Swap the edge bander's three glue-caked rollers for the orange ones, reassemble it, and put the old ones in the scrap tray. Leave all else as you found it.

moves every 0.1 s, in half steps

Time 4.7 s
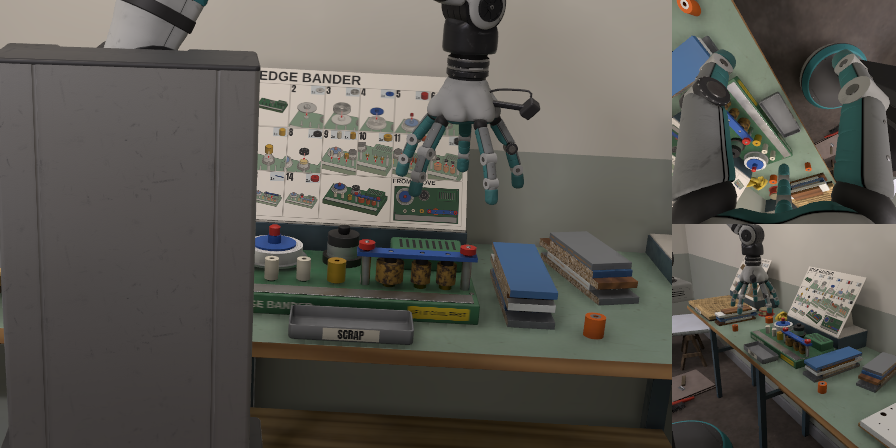C518 R553592614500600500401500488158t500410647i585472647m553573647r447573647l415472647e481473570

R499498498
B501495500
B504482500
B506469500
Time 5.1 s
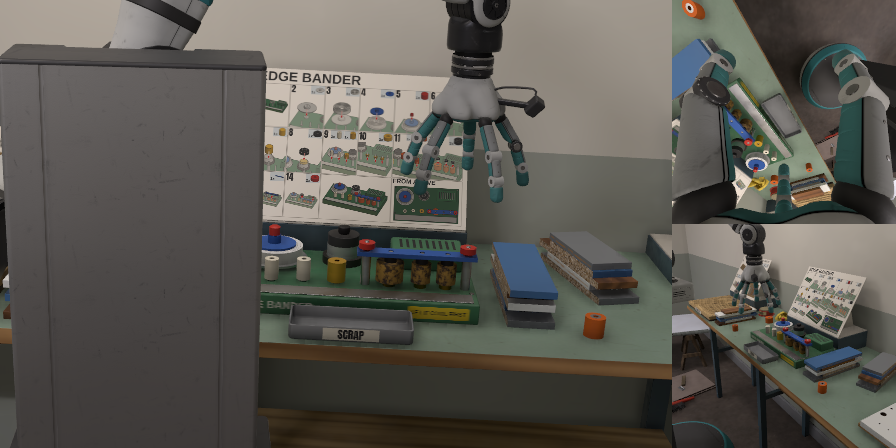C518 R554591615500600500401500488158t500410647i585472647m553573647r447573647l415472647e484473571

B507464500
B506470500
B503484500
hold
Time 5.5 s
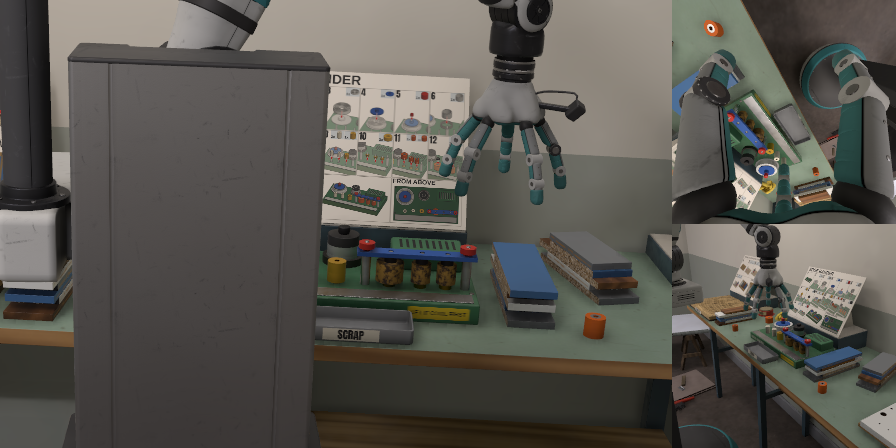C518 R569593620499600500401499488158t500410647i585472647m553573647r447573647l415472647e496472575

R485492495
hold
hold
hold
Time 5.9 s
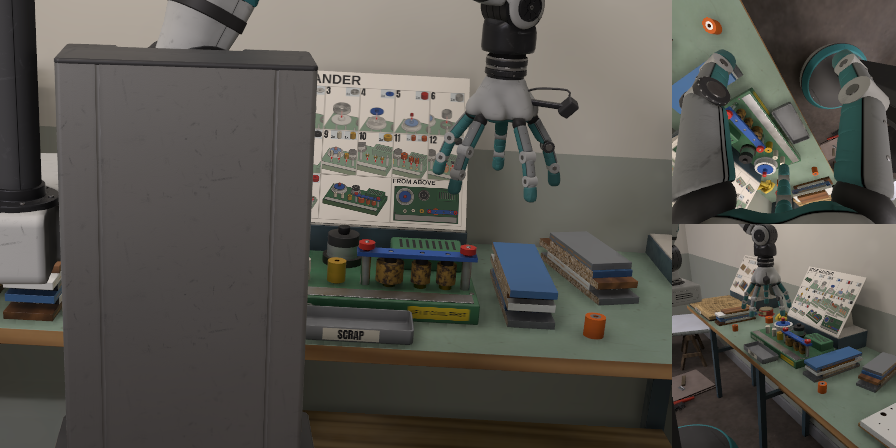C518 R567592619500600500401500488158t500410647i585472647m553573647r447573647l415472647e495473575

hold
hold
hold
Ri501500500l499500500
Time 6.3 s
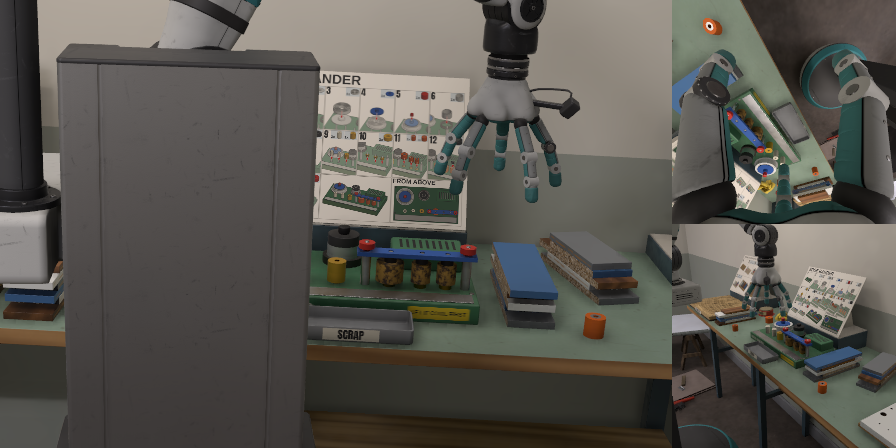C518 R567592619500600500401500488158t500410647i585472647m553573647r447573647l415472647e495473575

Ri507498497l493498497
Ri514496493l486496493
Ri523493485l477493485
Ri519494487l481494487
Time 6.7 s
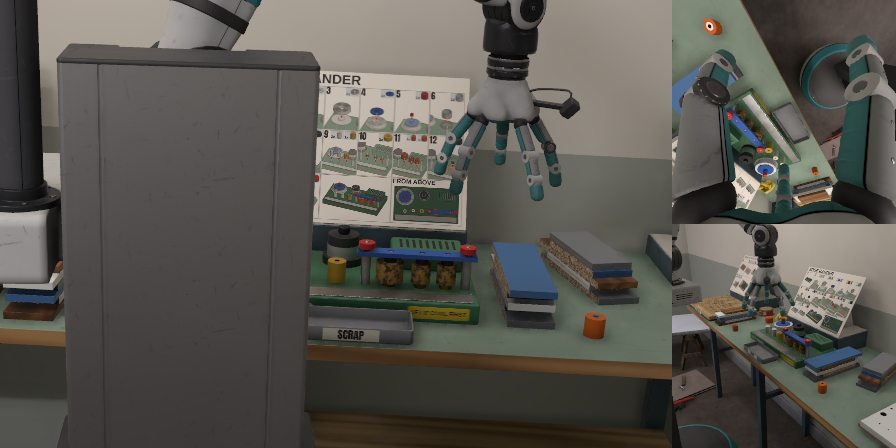C518 R567592619500600500401500488158t500410647i602467638m553573647r447573647l398467638e495473575

Ri513495490
Ri508497494l492497494
hold
hold
R491498508500514500500t500503500m498498500r502498500
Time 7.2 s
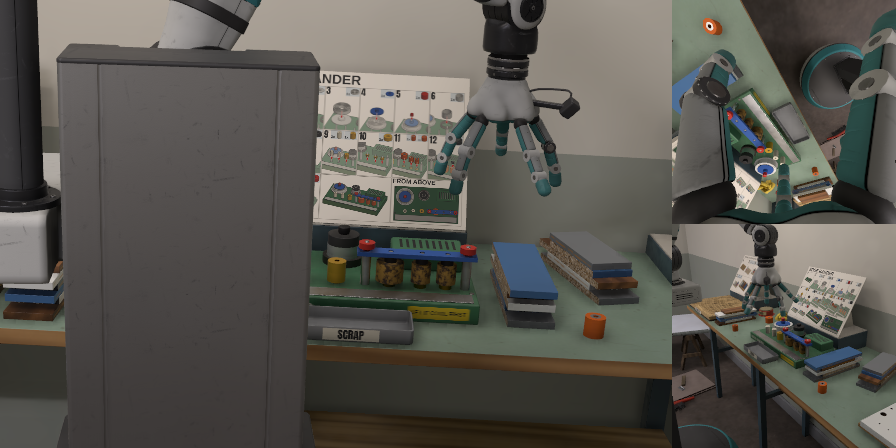C518 R567592619500600500401500488158t500410647i612463630m553573647r447573647l388464630e495473575

R479498519500532500500t500506500m496495500r504495500
R464498533502552499500t500509500m495493500r505493500
R454496547502570499500t500510500m494492500r506492500
R447496551500580500500t500510500m494491500r506491500
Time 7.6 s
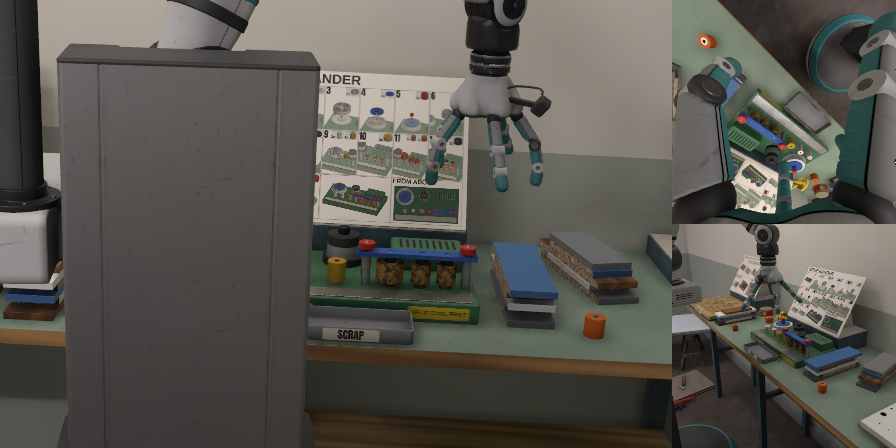C518 R561592626500600500403500526145t500419647i612464630m547565647r453565647l388464630e492472576

R447498551500582500500t500507500m494491500r506491500
R449498553501582502500t500505500m494491500r506491500
R449496553501584502500t500505500m493491500r506491500
R447496551501584502500t500506500m493491500r507491500
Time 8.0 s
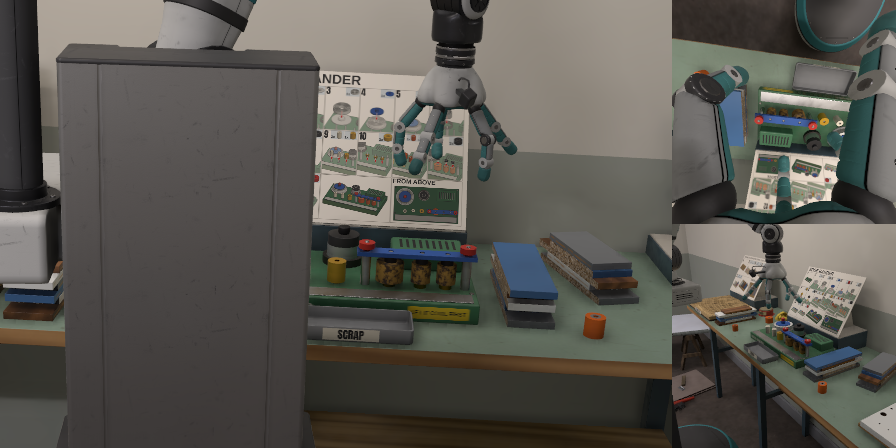C518 R549591638500600500438500578122t500428647i612464630m540555647r460555647l388464630e488471579

R447496551501582502500t500507500m493491500r507491500
R449496550500582500500t500508500m494491500r507491500
R450498552500584500500t500508500m493491500r507491500
R450500552503584501500t500508500m493491500r507491500
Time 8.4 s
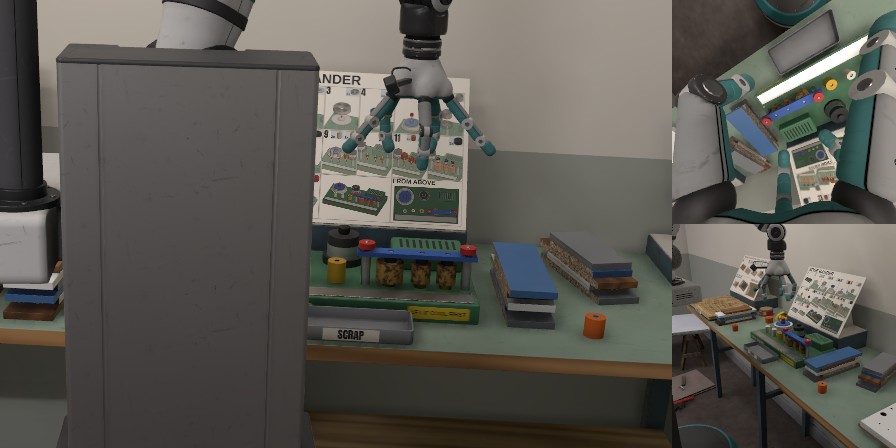C518 R539591648501600499489501599102t500436647i612464630m533546647r467546647l388464630e485472583

R449506550503582501500t500508500m493490500r507490500
R450512547501584502500t500508500m493490500r507490500
R456530543501586502500t500509500m493490500r507490500
R463550539501588502500t500510500m493490500r507490500
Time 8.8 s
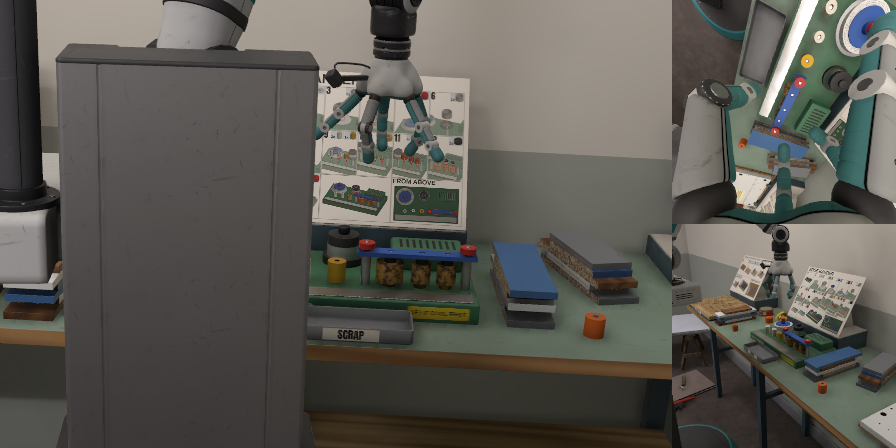C518 R527595661500600500558500581074t500447647i612464630m524533647r476533647l388464630e484474589

R471564529501590502500t500511500m496495500r504495500
R480574520502594499500t500512500m496495500r504495500
R486580512502596499500t500512499
R492582505503596501500t500511500
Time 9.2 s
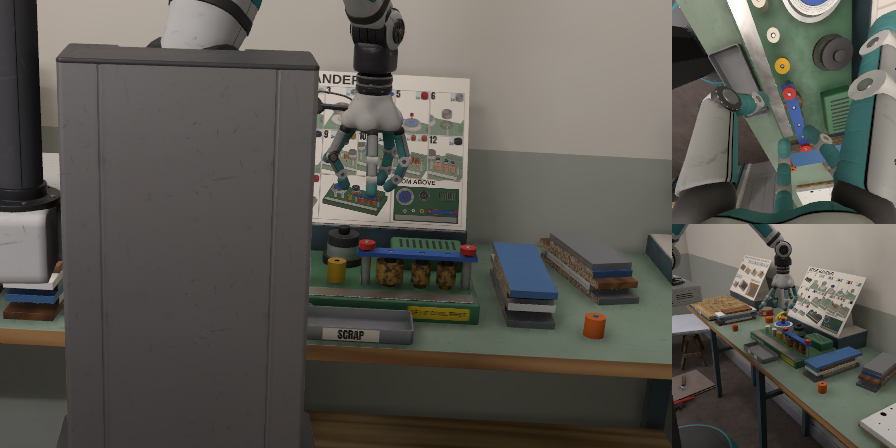C518 R522611666500600499597500523054t500461647i612464630m519527647r481527647l388464630e487480600

R496568501503580501500t500506498i501500499m496494498r504494498l499500499
R499546498502556499500t500517493i498501501m490486493r510486493l502501501
R499526498500532500500t500502500i501500499m500500499r500500499l499500499
R499512498500512500500t500503499m499499499r501499499
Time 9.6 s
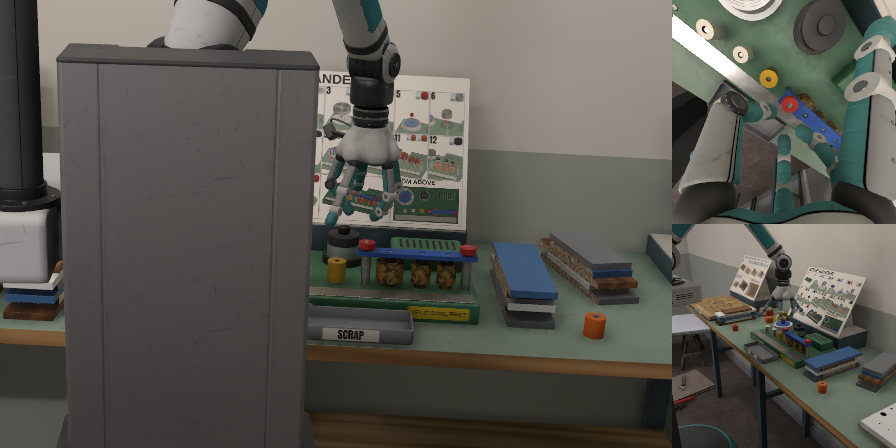C518 R521622667500600500598500479032t500474643i609465633m513518644r487518644l391465633e490485606

R499504498t500494504i502499498m506507503r494507503l498499498
Ri504499496l496499496
R501498497m503504502r497504502
R501498497
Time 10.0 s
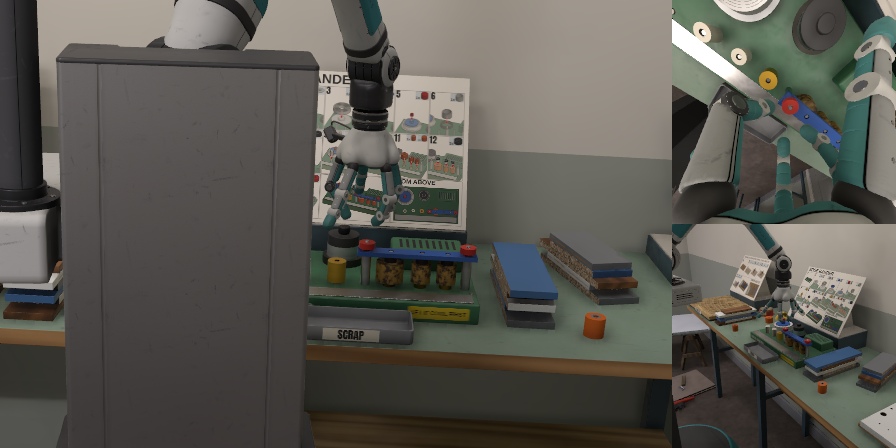C518 R521624667500600500597500477044t500469647i609465633m518524646r482524646l391465633e490485606

hold
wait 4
R499496496
hold
hold
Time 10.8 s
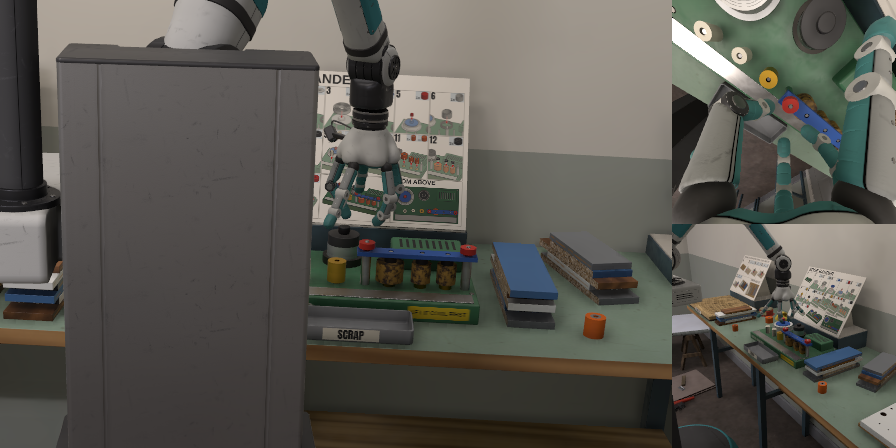C518 R521623667500600500597500477046t500469647i609465633m518525647r482525647l391465633e490485606

R499500498500502500500
R499504498500514500500
R502506499501530502500
R504512499501550502500
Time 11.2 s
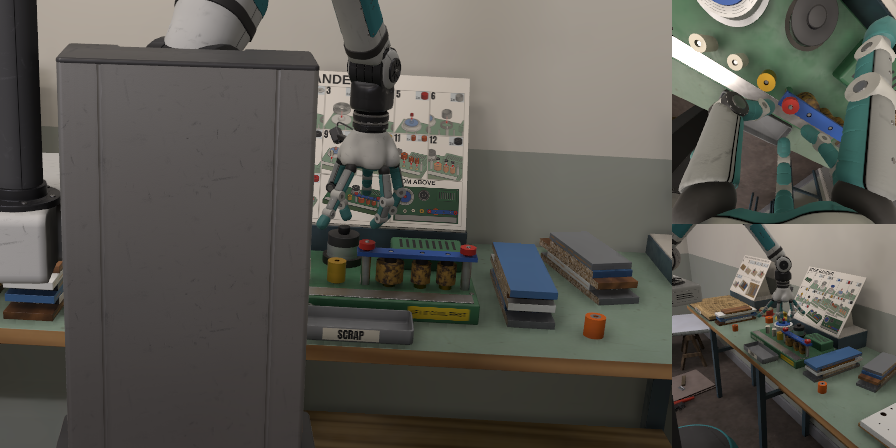C518 R521625667500600500592500461046t500469647i609465633m518525647r482525647l391465633e490485606

R506516501500570500500
R507520503500586500500
R508524502500594500500
R507524500502598499500
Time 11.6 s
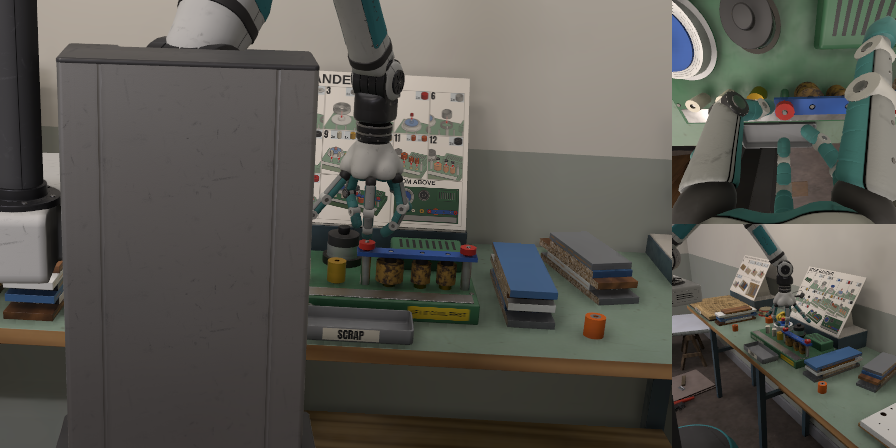C518 R523630668500600500548500412046t500469647i609465633m518525647r482525647l391465633e492489609

R502524499502598499500
R499522498500590500500
R499520498500580500500
R501514497500560500500
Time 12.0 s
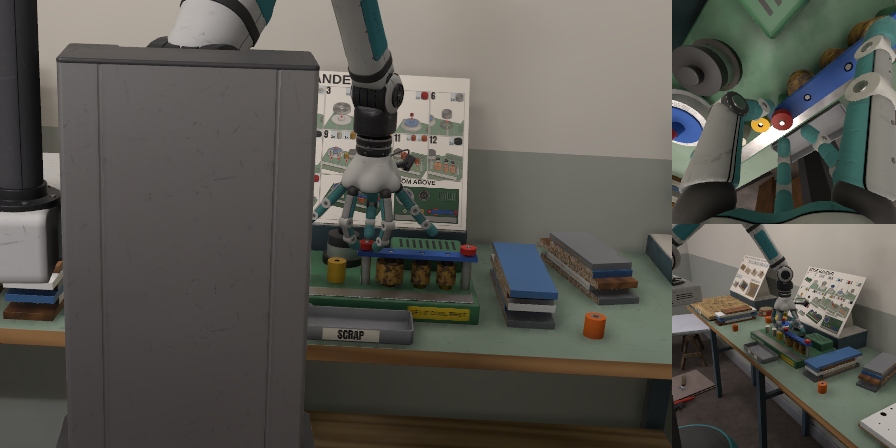C518 R523635668500600500484500401046t500469647i609465633m518525647r482525647l391465633e494492612

R501506497500538500500
R499504498500518500500
R499502498
hold
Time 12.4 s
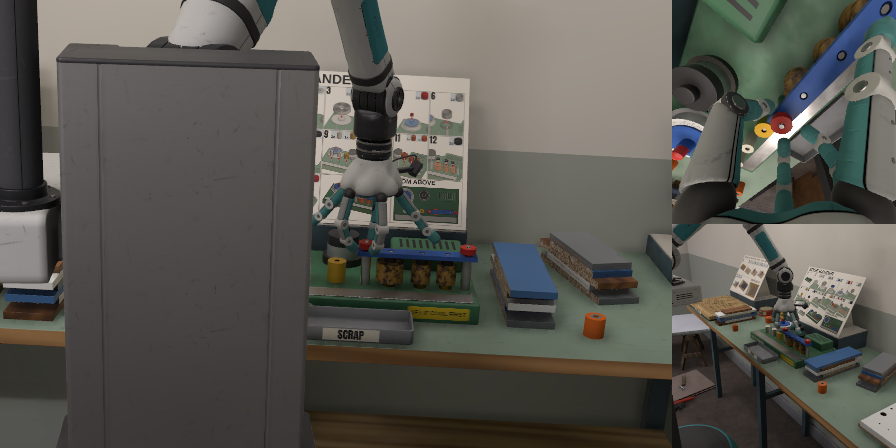C518 R523636668500600500472500404046t500469647i609465633m518525647r482525647l391465633e494493613

R499500498
hold
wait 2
R500498500t500504500m498497500r502497500
Rt500507500m496494500r504494500
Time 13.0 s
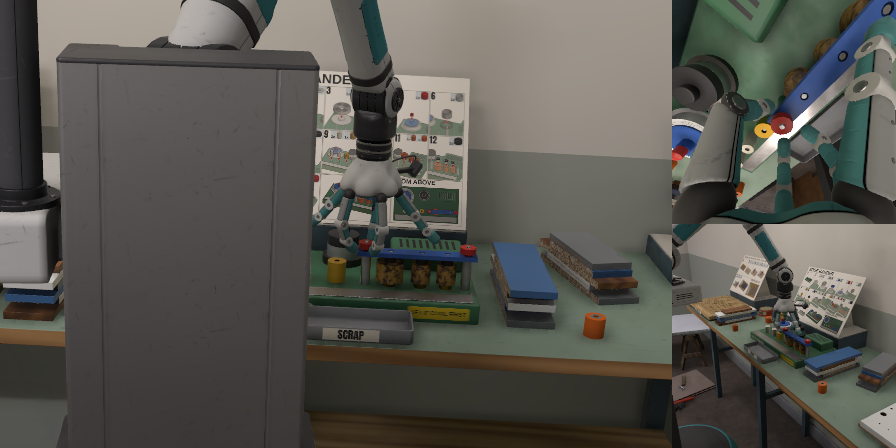C518 R523636668500600500473500404045t500470647i609465633m518525647r482525647l391465633e494493613

R498498501t500510500m494492500r506492500
R499498498502498499500t500508500m495493500r505493500
R499498498t500505498i503499497m497496498r503496498l497499497
R499498498500498500500t500501500m499499500r501499500l496498496
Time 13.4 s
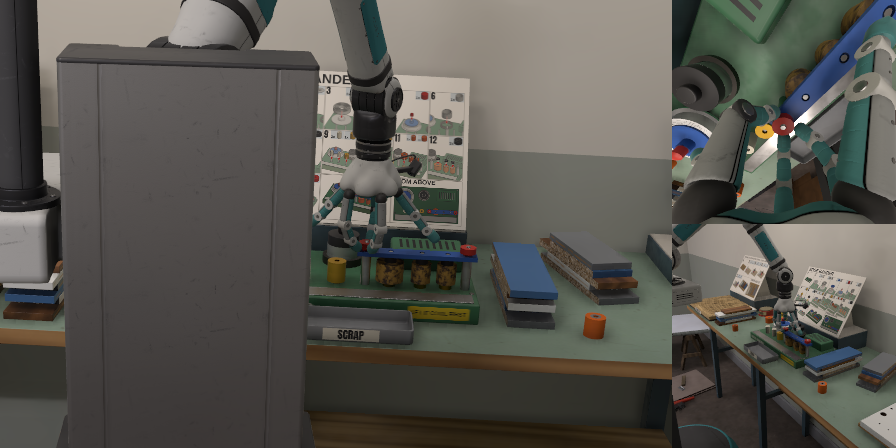C518 R523636668500600501473501404026t500479647i609465633m512517647r488517647l391465633e494493613

R499498498500488500500m498497500r502497500
R501498497500476500500t500505498m498497499r502497499l497499497
R501498497500458500500t500511494i500499500m495493495r506493495l501500501
R499498498500440500500t500517490i497501502m492489492r508490492l504501504
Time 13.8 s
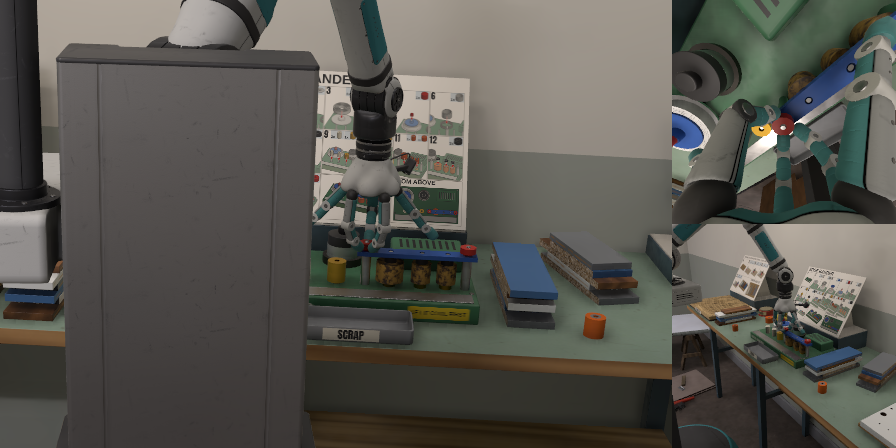C518 R523636668500600500492500400023t500480646i609465633m511516646r488515646l390464632e494493613

R499496498500422500500t500516491i495501504l506502505
R501496497500408500500t500515492i494502505l507502505
R501496497500402500500i494502505m494490494r507490494l506502505
R498496497500400500500i494502505l506502504
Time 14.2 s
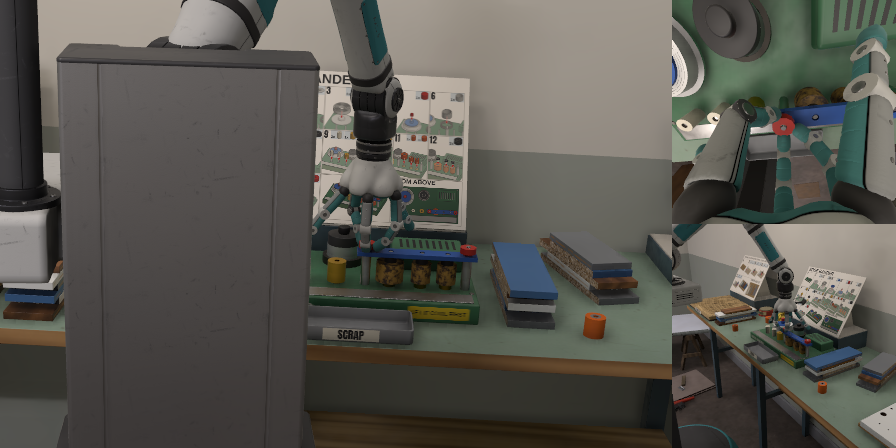C518 R523636669500600500556500417022t500481646i604466637m511515645r489515645l397466638e494493613

R498496497500400500500i496501502l506502504
R499496496500400500500
R499496496500400500500i499500501m493489494l504502503
R498496497500400500500i495502503l504501502
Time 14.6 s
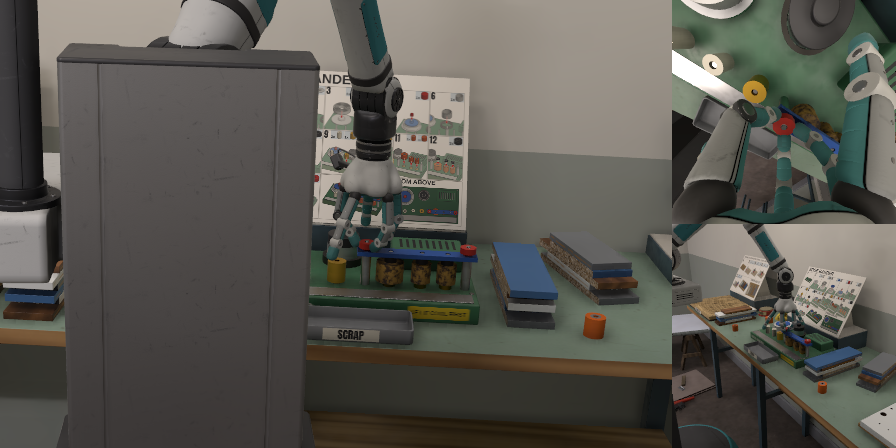C518 R523636669500600500598500480022t500481646i599468640m511515646r489515645l403468641e494493613

R499496498500400500500
R501496497500400500500i497501502l501500500
R499496496500400500500i497501501l502501501
R499496496500400500500l503501502
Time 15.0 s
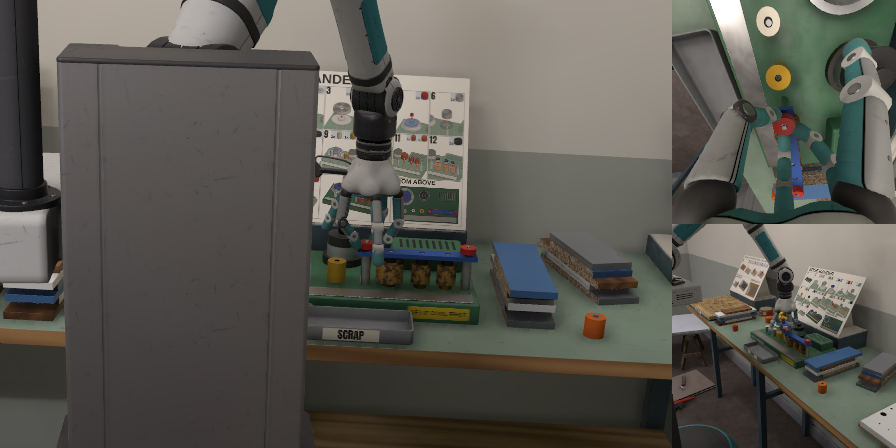C518 R523636669500600500584500554022t500481646i595469643m511516646r489516646l406469643e494493613

R499496496500400500500
R498496497500400500500i497501501m492488493
R498496497500400500500t500513493i496501502
R501496497500400500500l499500499
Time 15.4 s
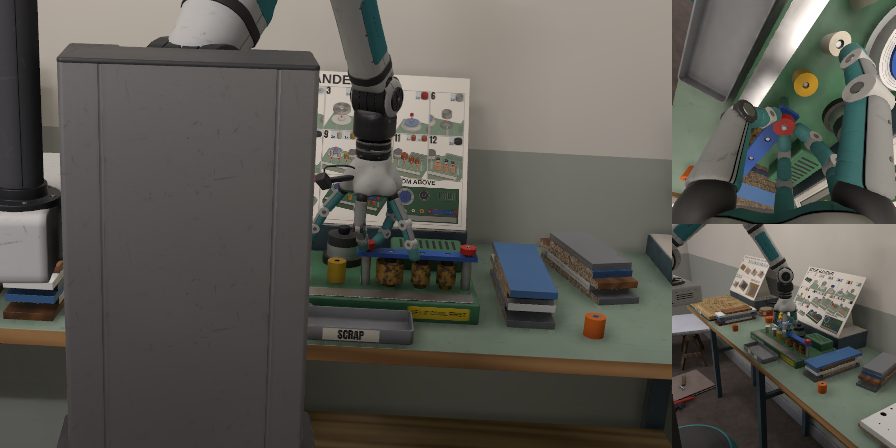C518 R523636669500600500523500597022t500481645i591470644m511516646r489516646l409470645e494493613

R501496497499400498500
R499496496499402498500
R499496496500402500500m493488492l502500500
R499496496500400500500
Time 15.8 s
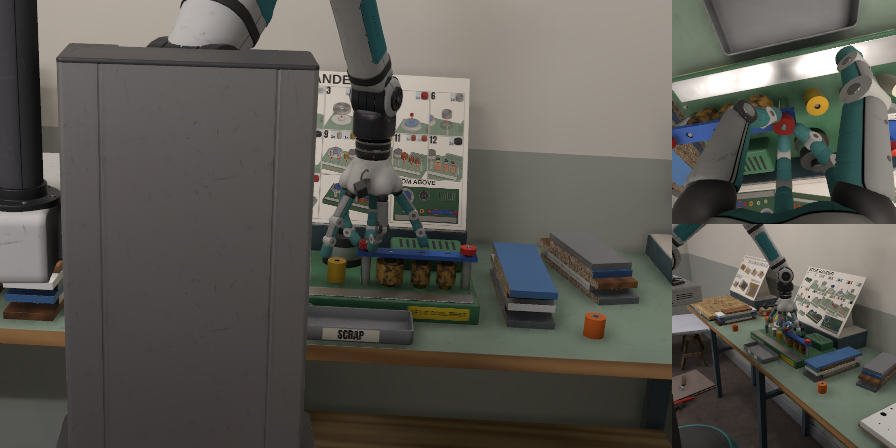C518 R523636669500600500450500586022t500481646i589471645m511516646r489516646l408470644e494493613

R501496497500400500500
R501496497500400500500
R501496497500400500500
R501496497502400499500
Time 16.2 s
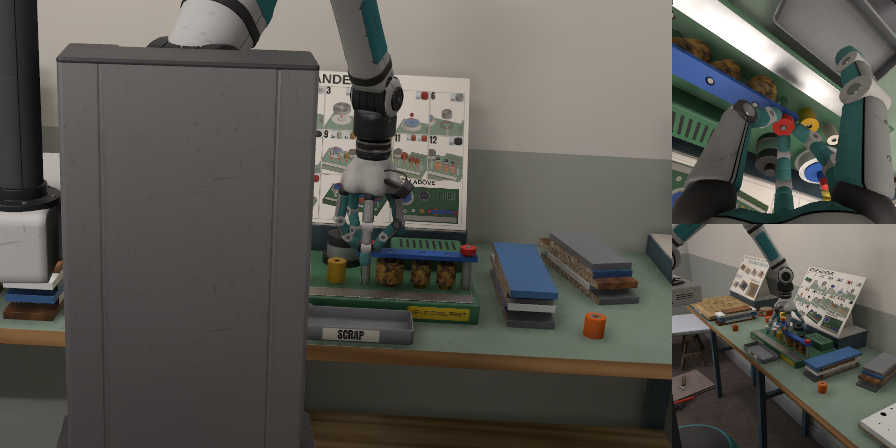C518 R523636669500600500407500536022t500481646i589471645m510516646r488515646l411470644e494493613

R501496497502400499500
R501496497499400498500
R501496497499400498500
R501496497500400500500
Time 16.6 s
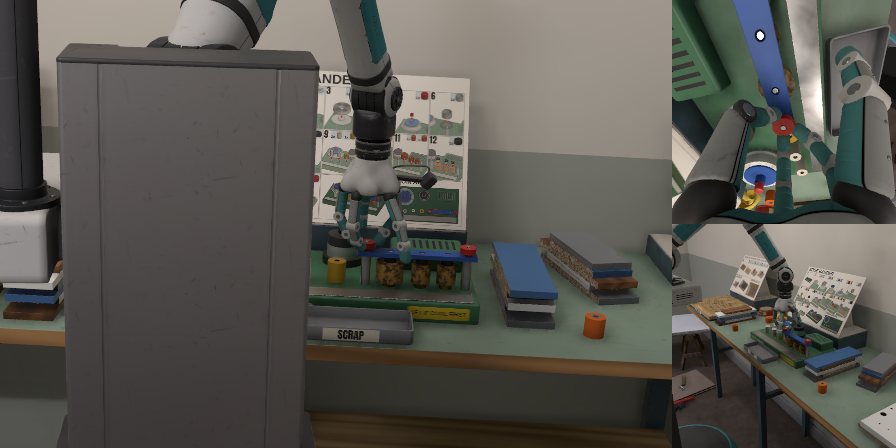C518 R523636668500600500408500461022t500481646i589471645m510516645r488515646l411470644e494493613

R501496497500420500500m495488493r509490493l501501501
R499496498500460500500
hold
hold
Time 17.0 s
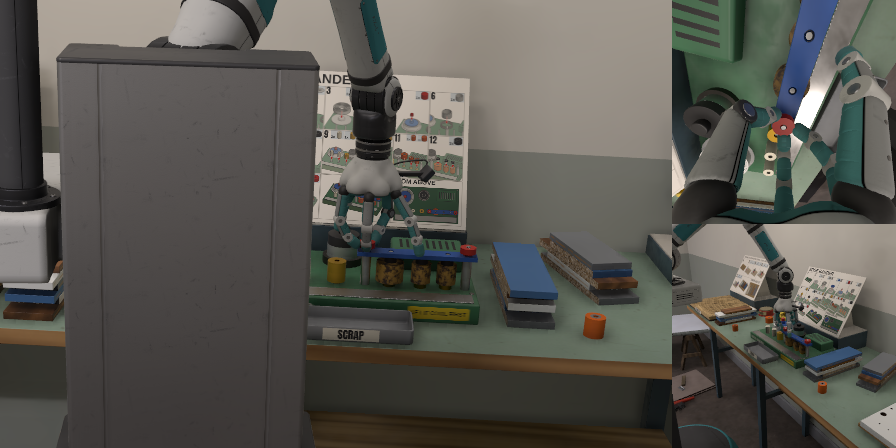C518 R523636669500600500435500424022t500481646i589471645m511515645r489515646l411471645e494493613

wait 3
R501494497
hold
hold
Rt500511494m495491495r506491495
Rt500504498m498497498r502497498
Rt500499500m500501500r500501500
R501496497500508500500
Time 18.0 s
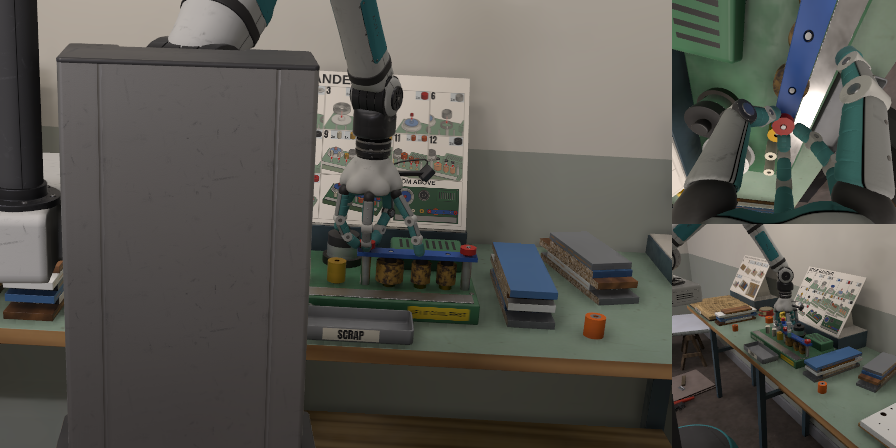C518 R523636668500600500434500424025t500479646i589471645m511517646r488517646l411471645e494493613

R501496497500544500500t500499500m501500500r500501500
R499496498500584500500m501500500
R499498498500600500500t500498499m502502499r498501499
R499500498500602500500t500497500m502503500r497502499
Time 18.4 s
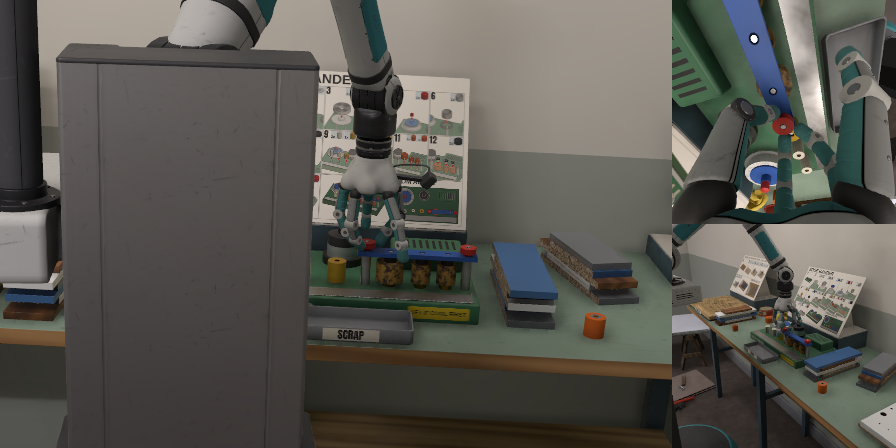C518 R523635668500600500403500477028t500478646i589471645m513517645r488518646l411471645e494492613

R499500498500604500500t500497500
R499498498500604500500r499501500
R499498498500604500500t500499500i512496494r499501500l488496494
R499498498502604499500t500499501i515495491m501502501r499501501l484495491
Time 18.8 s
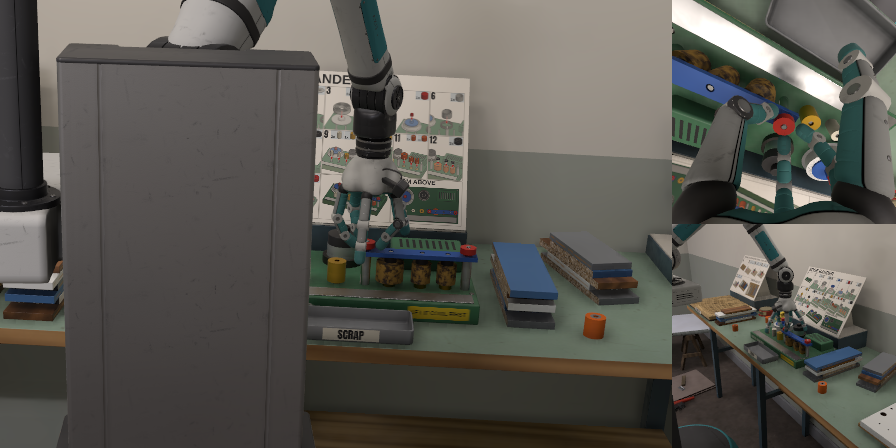C518 R523636669500600500416500554032t500475646i595469643m514519646r486520646l406469643e494493613

R499498496502602499500i514496491l485495491
R499498496501602502500t500499500i509497493l489497492
R499498498501604502500i511497491l491497493
R500498500500604500500l493497493
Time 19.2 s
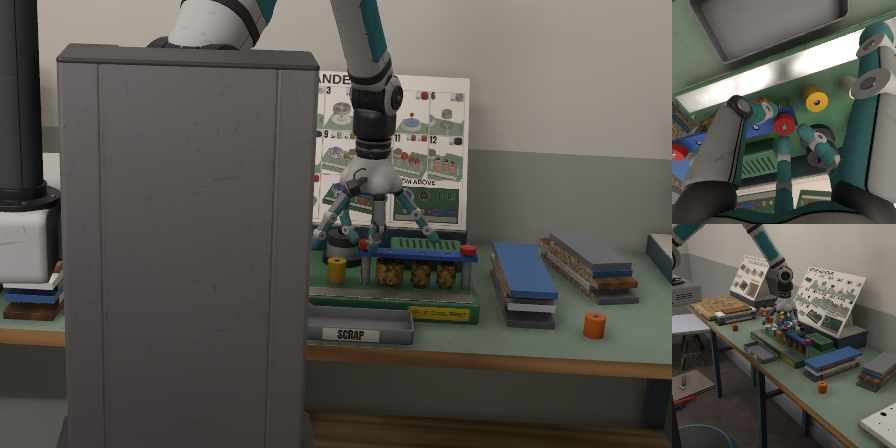C518 R523635668500600500480500598035t500474646i608465633m515521647r485521647l391465633e494492612

R499498498500602500500l495498495
R499498498500602500500l497499497
R501498497501604502500i502499499
R501498497501604502500
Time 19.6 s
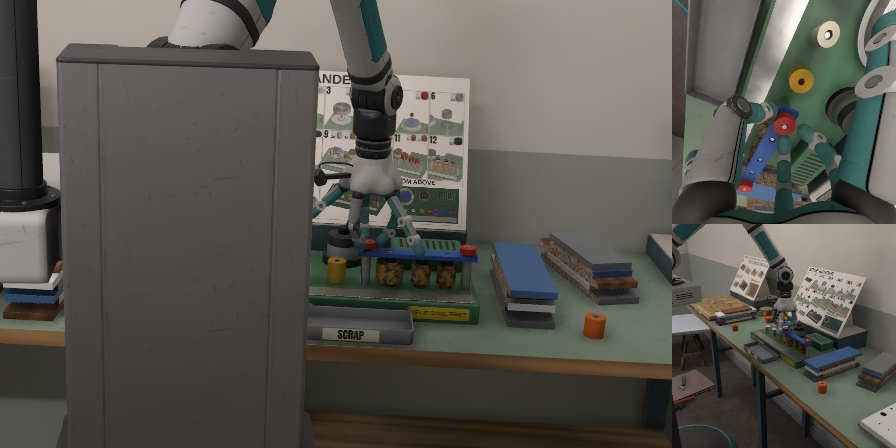C518 R523635668500600500556500583035t500474646i613463629m515521647r485521647l388463629e494492613

R501498497500602500500
R499498498500602500500
R499498498500604500500
R499498498500604500500
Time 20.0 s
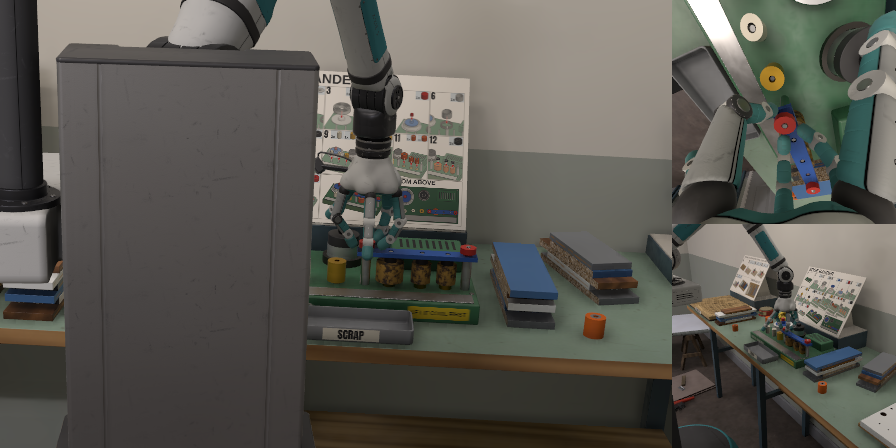C518 R523635668500600500598500518035t500474646i611464631m515521647r485521647l387463629e494492613

R499498498500602500500
R499500498502602499500
R501498497502602499500
R501498497501602502500
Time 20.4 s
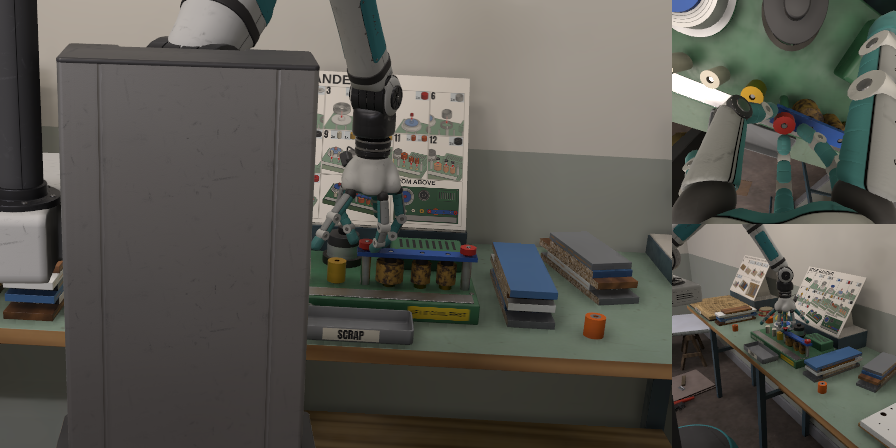C518 R523635668500600500582500443035t500474646i611464631m515521647r485521647l387463629e494492613

R499498498501604502500
R499498498500604500500
R499498498500602500500
R499498498500602500500
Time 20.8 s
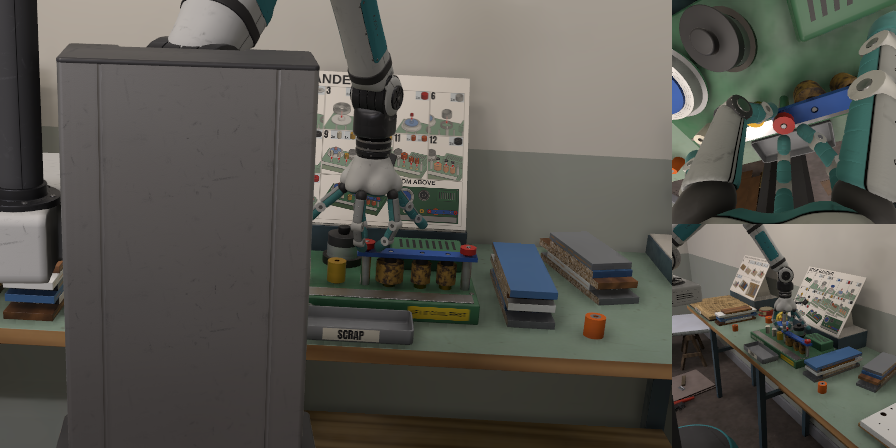C518 R523636669500600500517500401035t500474646i611464631m515521647r485521647l387463629e494492613

R501498497500604500500
R501498497500576500500
R499498498500532500500
hold
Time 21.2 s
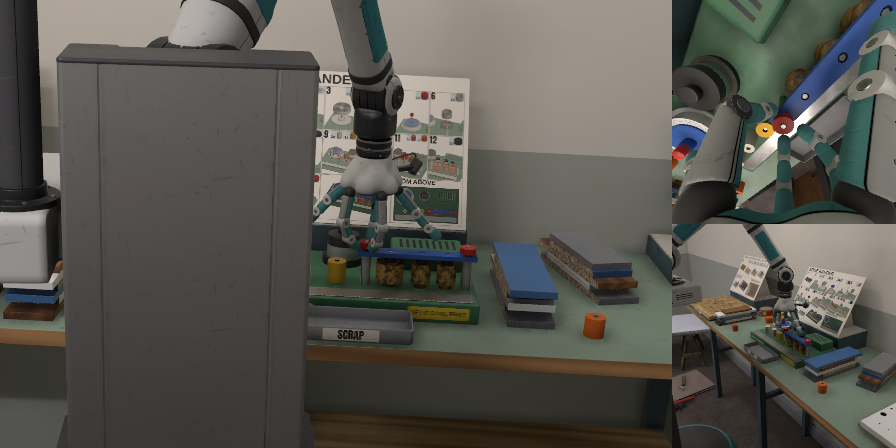C518 R523635668500600500473500404035t500474646i611464631m515521647r485521647l387463629e494492613

hold
hold
R501498497502500499500
Rt500501500m499498500r501498500
Rt500504500m497496500r503496500
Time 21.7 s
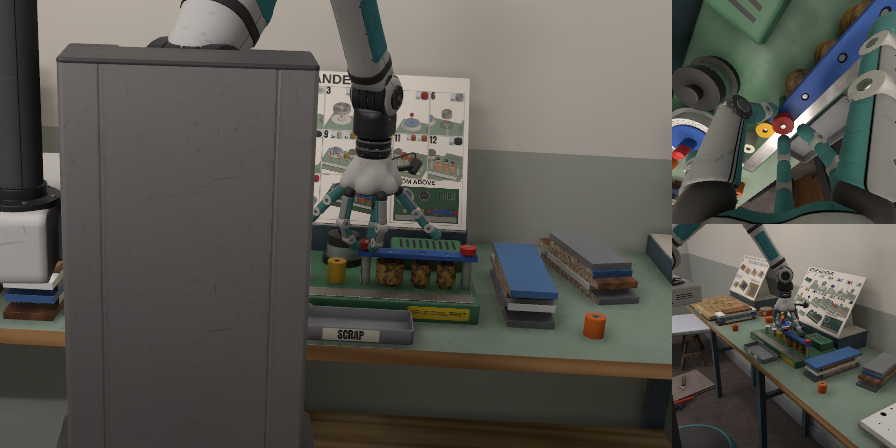C518 R523635668500600501473501404035t500474646i611464631m515520647r485521647l387463629e494492613

R499500498
R499500498500498500500t500504500m497496500r503496500
R499500498500488500500t500504500m497496500r503496500
R501498497500452500500t500501500m500499500r501499500
